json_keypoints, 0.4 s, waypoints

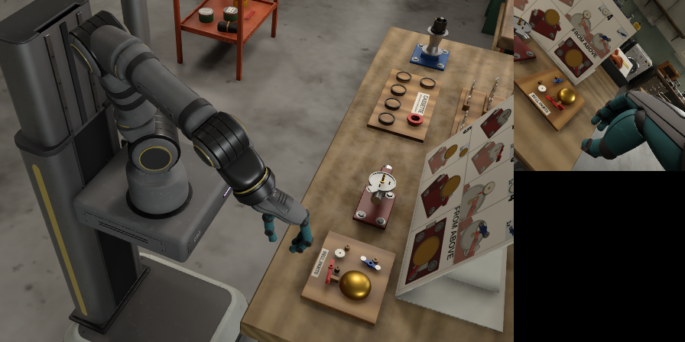R 412 -169 169, -1 0 -100, 100 8 -1, 23, tips 13 20 105, 18 56 106, 3 56 105. Base. Camera 561 -701 855, -26 67 -70, 92 40 4
{"arm": {"points": [412.4, -168.8, 288.9, 390.1, -170.8, 169.1, 433.2, -167.1, 168.8], "thumb": [12.7, 20.5, 104.7], "index": [17.7, 56.3, 105.7], "middle": [3.5, 56.5, 105.4]}, "base": [0.0, 0.0, 0.000]}

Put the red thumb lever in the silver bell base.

{"arm": {"points": [471.5, -123.6, 229.1, 455.9, -125.3, 109.2, 486.9, -122.4, 109.1], "thumb": [13.6, 30.6, 101.8], "index": [17.7, 48.8, 103.5], "middle": [3.5, 51.8, 104.1]}, "base": [0.0, -0.4, 0.001]}
